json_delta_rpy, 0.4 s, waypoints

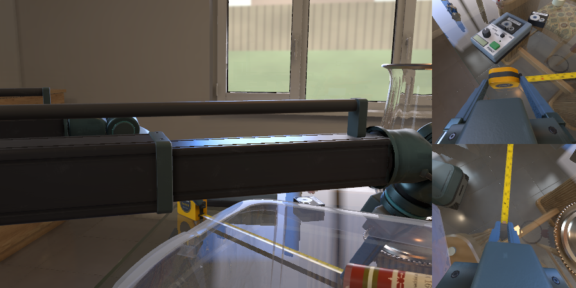R 852 -318 21, -8 47 -88, 99 16 0, 15. L 771 87 53, 65 12 -75, 16 -99 -2, 72. Camera 350 -704 335, 53 83 -18, 84 -54 0

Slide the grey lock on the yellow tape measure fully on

{"right": {"position": {"x": -0.3, "y": -0.4, "z": 0.2}, "rotation": {"roll": -0.1, "pitch": 0.0, "yaw": 0.2}, "grip": 0.00}, "left": {"position": {"x": 0.7, "y": 1.4, "z": -7.4}, "rotation": {"roll": -0.2, "pitch": 2.8, "yaw": 0.1}, "grip": 0.90}}
